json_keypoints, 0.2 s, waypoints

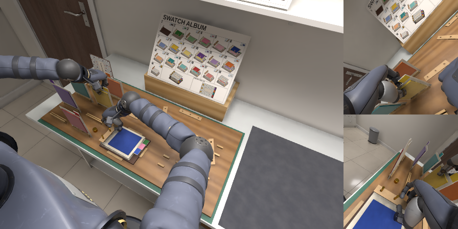R 426 212 50, -10 -2 -99, 0 100 -2, 9, tips 18 29 107, 19 61 109, 7 45 63, -10 43 56, -22 42 51. L 514 332 149, 4 18 -98, -100 0 -4, 4, tips 15 -37 125, 24 -56 125, 6 -56 126, -10 -41 66, -21 -39 59. Base. Camera 92 -241 748, 58 29 -76, 48 -87 3
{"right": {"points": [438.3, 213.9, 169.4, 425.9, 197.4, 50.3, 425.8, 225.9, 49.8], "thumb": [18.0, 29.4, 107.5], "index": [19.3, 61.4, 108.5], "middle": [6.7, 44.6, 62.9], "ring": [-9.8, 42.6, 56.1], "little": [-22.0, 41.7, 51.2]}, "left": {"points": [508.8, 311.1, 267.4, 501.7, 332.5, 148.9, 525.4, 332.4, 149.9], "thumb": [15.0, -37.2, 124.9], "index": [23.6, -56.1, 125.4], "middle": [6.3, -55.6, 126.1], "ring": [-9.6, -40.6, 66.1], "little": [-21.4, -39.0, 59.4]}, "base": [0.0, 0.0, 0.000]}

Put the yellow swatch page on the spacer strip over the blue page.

{"right": {"points": [438.1, 213.9, 169.5, 425.7, 201.7, 50.4, 425.6, 221.7, 50.0], "thumb": [18.0, 31.4, 106.5], "index": [19.3, 58.4, 107.5], "middle": [6.7, 44.6, 62.8], "ring": [-9.9, 42.8, 55.9], "little": [-21.7, 41.8, 51.2]}, "left": {"points": [508.5, 311.2, 267.0, 503.2, 332.6, 148.6, 523.2, 332.5, 149.4], "thumb": [15.0, -39.2, 123.9], "index": [23.6, -55.1, 125.4], "middle": [6.3, -53.6, 125.1], "ring": [-9.6, -40.6, 66.2], "little": [-20.8, -38.9, 59.1]}, "base": [0.0, 0.0, 0.001]}
